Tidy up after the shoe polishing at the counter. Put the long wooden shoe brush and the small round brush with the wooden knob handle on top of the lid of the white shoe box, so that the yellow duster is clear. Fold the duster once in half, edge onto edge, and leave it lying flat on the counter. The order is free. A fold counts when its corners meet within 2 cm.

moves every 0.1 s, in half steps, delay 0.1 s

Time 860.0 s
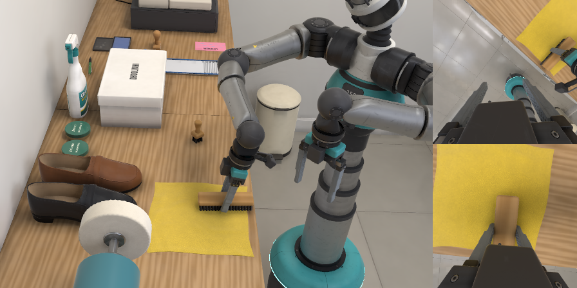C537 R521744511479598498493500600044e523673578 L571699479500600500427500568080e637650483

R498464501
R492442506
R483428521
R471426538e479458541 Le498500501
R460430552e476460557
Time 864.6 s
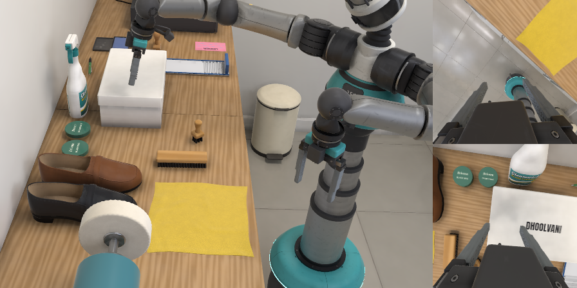C537 R449704605479598499493500600069e519659639 L571698479500600500427500568080e637650483

R562506429499500498497
R565522426
R566526423e496502491
R564534424500500500500e496498486
R560540426
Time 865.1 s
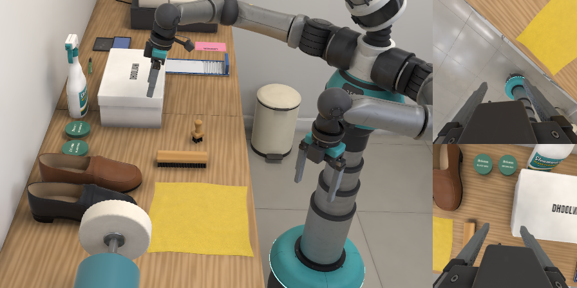C537 R466704586479598499493500600070e519660639 L571698479500600500427500568080e637649483

R557546427499502498500
R555552428
R556556430
R555556433
R552558436
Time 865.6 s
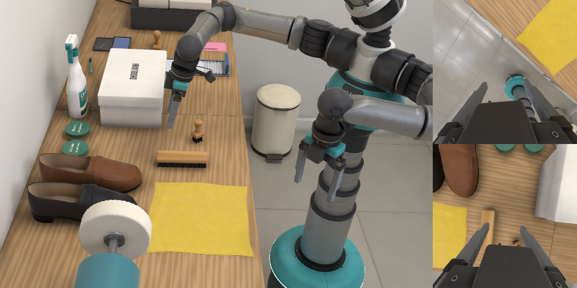C537 R483719564479598499494499600070e515663628 L571698479500600500427500568080e637650483

R546560441
R528556461
R512550483
R505530496
hold
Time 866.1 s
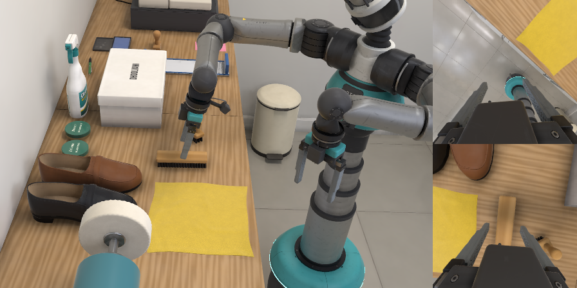C537 R492733554479598499494500600070e514667621 L571699479500600500427500568080e637650483

hold
R498500501
R498502501
R495514503
R488528503e500500500
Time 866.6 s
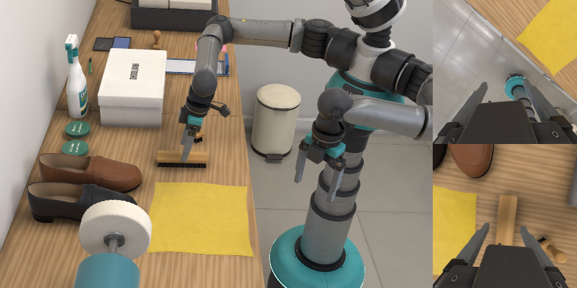C537 R491736554479598499494500600070e514668621 L571699479500600500427500568080e637650483

R488532503e500506496
R492528502e500512496
R496526502e500510496
R497520499
R497510499
